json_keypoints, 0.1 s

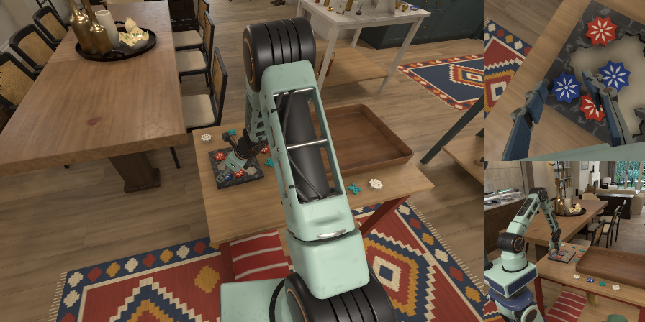R 546 155 49, 24 37 -90, 84 -54 0, 62. Base. Camera -3 129 763, 64 -5 -76, -8 -100 0
{"arm": {"points": [517.0, 109.8, 156.1, 511.8, 176.6, 48.4, 580.7, 132.5, 48.8]}, "base": [0.0, 0.0, 0.000]}

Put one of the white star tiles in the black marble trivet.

{"arm": {"points": [526.0, 114.2, 176.2, 512.9, 189.7, 68.7, 602.7, 126.4, 69.4]}, "base": [0.0, -0.3, 0.000]}
